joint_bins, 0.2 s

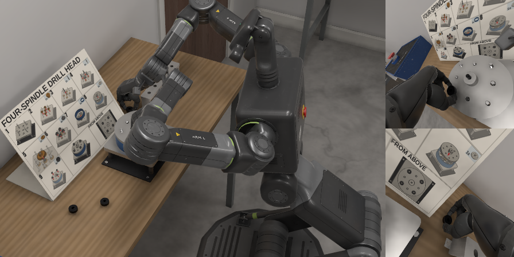R joints 115 32 -114 110 -121 71 -84, 544 -114 20, 0 1 -100, 99 -17 0, 12, tips 15 28 124, 15 65 125, 6 45 63, -10 42 56, -22 41 51. L joints 129 32 -100 130 83 -100 124, 406 119 132, 0 0 -100, -86 -50 0, 12, tips 16 -28 124, 15 -66 125, 7 -44 70, -10 -42 61, -22 -41 56. Torso joints 185. Camera -45 1357 1391, 17 -71 -68, -97 -23 0

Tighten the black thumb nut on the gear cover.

128 128 128 128 128 128 128 0 128 128 128 128 128 128 128 128 128 128 128 128 128 128 128 128 128 128 128 128 128 128 0 126 126 128 128 130 128 128 128 128 128 128 128 128 128 128 128
